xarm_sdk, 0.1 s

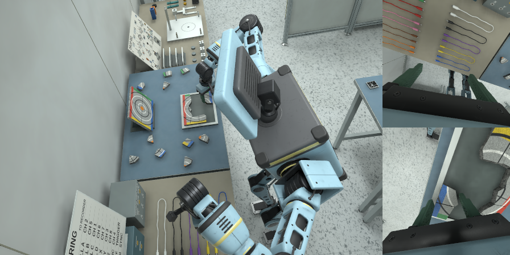R 248 -491 898, 0 0 -100, 90 44 0, 61. L 418 271 1172, -1 0 -100, 0 -100 0, 110. Base. Camera 372 616 2158, 1 -59 -80, -97 19 -15
right.set_servo_cartesian([248.0, -490.6, 898.1, 179.8, 0.1, 116.1])
right.set_gripper_position(473)
left.set_servo_cartesian([418.3, 271.2, 1172.3, 180.0, 0.4, 0.0])
left.set_gripper_position(850)
base.move(0.0, 0.0, 0.0)

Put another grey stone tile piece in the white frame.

right.set_servo_cartesian([248.1, -491.6, 902.1, 179.7, 0.1, 116.1])
